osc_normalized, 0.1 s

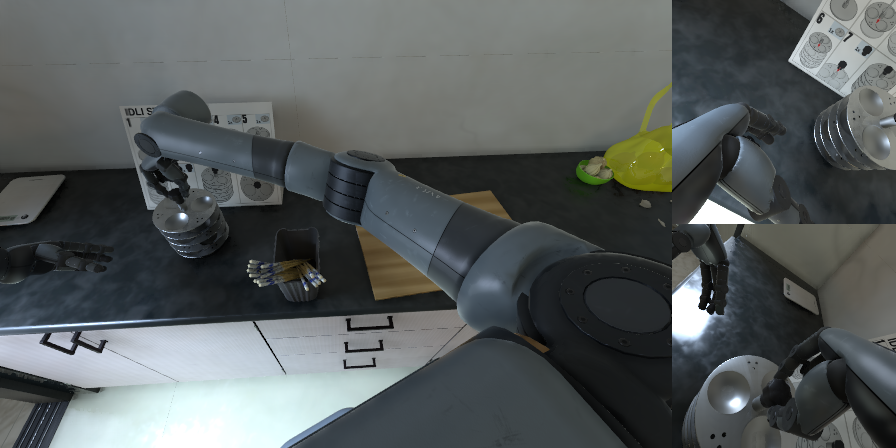R 715 93 197, 0 0 -100, 64 77 0, 13, tips 15 25 123, 25 66 125, 6 44 68, -13 41 60. L 625 273 149, -22 -79 -57, -81 -18 56, 96, tips 17 13 122, 29 -106 123, 6 -107 125, -18 -107 121. Camera 119 -33 656, 57 -28 -77, -44 -90 0

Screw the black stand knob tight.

[0.000, 0.000, 0.000, 0.001, 0.000, -0.136, 1.00, 0.000, 0.000, 0.000, 0.000, 0.000, 0.000, 0.000, 0.000, -0.006, 0.000, 0.006, -0.009, 0.000, 0.000, 0.000, 0.000, 0.000, 0.000, -1.00, 0.000, 0.000, 0.000, 0.000, 0.000, 0.000, 0.000, 0.000, 0.000, 0.000, 0.000, 0.000]
